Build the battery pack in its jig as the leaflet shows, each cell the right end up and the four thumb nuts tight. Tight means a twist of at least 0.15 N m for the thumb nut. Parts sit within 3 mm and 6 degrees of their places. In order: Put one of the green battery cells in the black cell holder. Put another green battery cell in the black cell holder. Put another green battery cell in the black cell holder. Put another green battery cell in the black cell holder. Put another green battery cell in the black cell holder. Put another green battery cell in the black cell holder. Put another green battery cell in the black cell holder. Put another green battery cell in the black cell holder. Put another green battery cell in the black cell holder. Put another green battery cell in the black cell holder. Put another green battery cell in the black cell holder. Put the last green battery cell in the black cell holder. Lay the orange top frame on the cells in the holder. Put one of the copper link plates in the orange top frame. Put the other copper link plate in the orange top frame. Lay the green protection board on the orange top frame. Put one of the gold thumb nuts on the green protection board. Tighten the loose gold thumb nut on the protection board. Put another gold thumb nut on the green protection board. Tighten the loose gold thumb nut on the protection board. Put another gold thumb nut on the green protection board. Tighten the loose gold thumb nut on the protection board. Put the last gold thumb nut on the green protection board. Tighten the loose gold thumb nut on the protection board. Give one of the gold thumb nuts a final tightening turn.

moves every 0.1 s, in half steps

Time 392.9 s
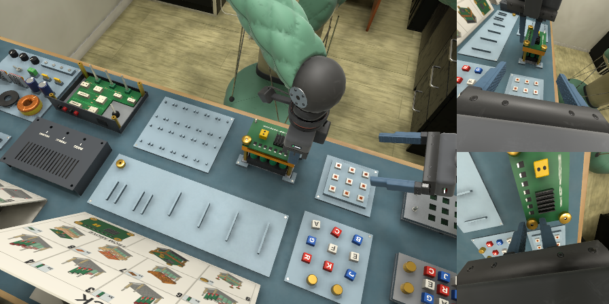C559 R533649343501600500528499596026e464541438 L569640334415540534537500593096e703629406

R496482501500390500500
R499488503500388500500e462554474
R499494503498386501500
R501496504498386501500
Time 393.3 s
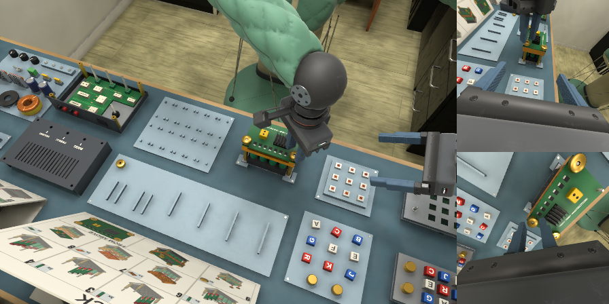C559 R532648343500600500449500586026e454549435 L569640334415540534537500593096e703629406

R501498504500386500500
R499498503500388500500
R499498503500388500500e478558476
R499498503500386500500
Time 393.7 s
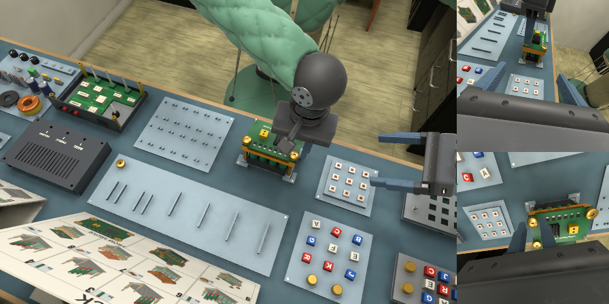C559 R532648344500600501403499522026e447559432 L569640334415540534537500593096e703629406

R501496502499388498500
R499496503499386498500e486554480
R499496503498388501500
R500498504498388501500
